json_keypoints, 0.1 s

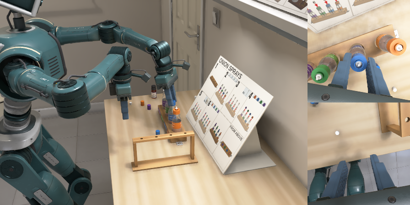R 365 -228 1015, 0 0 -100, -1 -100 0, 39. L 562 -105 979, 17 -11 -98, -54 -84 0, 25. Base. Camera 301 -1313 1575, 14 89 -44, 98 -17 -4
{"right": {"points": [364.6, -227.9, 1134.7, 364.8, -199.1, 1014.6, 364.5, -257.8, 1014.9]}, "left": {"points": [540.8, -91.6, 1096.2, 549.4, -124.2, 978.9, 574.1, -86.1, 978.8]}, "base": [0.0, 0.0, 0.000]}

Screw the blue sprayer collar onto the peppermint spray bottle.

{"right": {"points": [365.2, -227.8, 1134.4, 365.3, -198.9, 1014.3, 365.0, -257.7, 1014.6]}, "left": {"points": [541.3, -91.8, 1096.3, 556.4, -113.6, 978.9, 567.3, -96.8, 978.8]}, "base": [0.0, 0.2, 0.000]}
